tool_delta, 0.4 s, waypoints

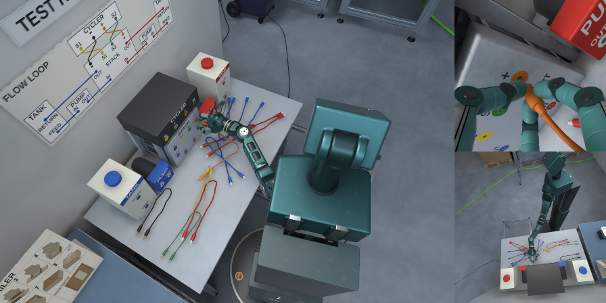R -193 1080 798, -73 53 44, 46 85 -26, 10, tips 0 -13 150, 11 7 150, -12 7 150. Base. Camera 2055, -6 86 50, 100 6 0

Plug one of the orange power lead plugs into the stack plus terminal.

R499496508500500500499t499503499i472494482m530494481 B500500500
